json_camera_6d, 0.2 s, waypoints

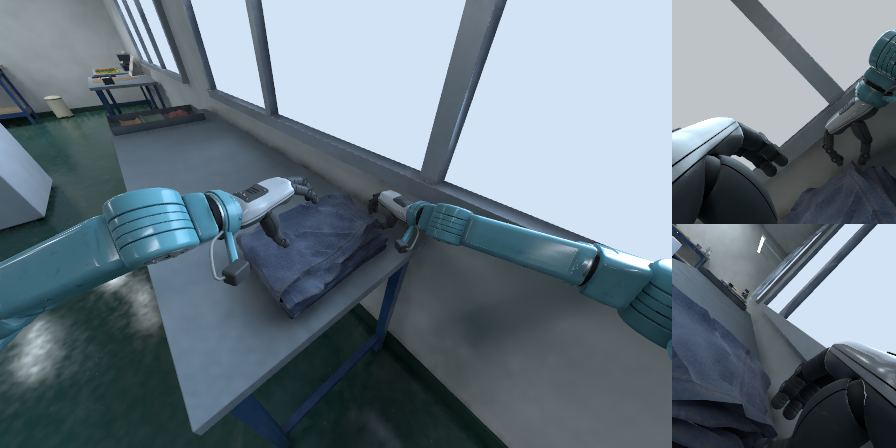R 113 -18 622, -24 35 90, -39 -89 24, 30, tips 15 25 124, 21 69 125, 5 70 125. L -72 -9 425, 31 37 88, -48 86 -19, 83, tips 15 3 124, 21 -96 126, 4 -96 125. Base. Head 0 40. Camera 490, 0 -77 -64
{"right": {"position": [0.113, -0.018, 0.622], "rotation": [-0.888, 0.297, -0.352, -0.393, -0.887, 0.244], "gripper": 0.030, "thumb": [0.015, 0.025, 0.124], "index": [0.021, 0.069, 0.125], "middle": [0.005, 0.070, 0.125]}, "left": {"position": [-0.072, -0.009, 0.425], "rotation": [0.820, 0.368, -0.438, -0.483, 0.855, -0.187], "gripper": 0.083, "thumb": [0.015, 0.003, 0.124], "index": [0.021, -0.096, 0.126], "middle": [0.004, -0.096, 0.125]}, "base": [0.000, 0.000, 0.000], "head": [0.000, 0.699]}

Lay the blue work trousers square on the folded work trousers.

{"right": {"position": [0.113, -0.020, 0.622], "rotation": [-0.880, 0.304, -0.366, -0.431, -0.835, 0.342], "gripper": 0.026, "thumb": [0.015, 0.028, 0.124], "index": [0.021, 0.067, 0.125], "middle": [0.004, 0.069, 0.125]}, "left": {"position": [-0.071, -0.009, 0.424], "rotation": [0.820, 0.368, -0.438, -0.484, 0.855, -0.187], "gripper": 0.083, "thumb": [0.015, 0.003, 0.124], "index": [0.021, -0.096, 0.126], "middle": [0.004, -0.096, 0.125]}, "base": [0.000, 0.000, 0.000], "head": [0.000, 0.699]}
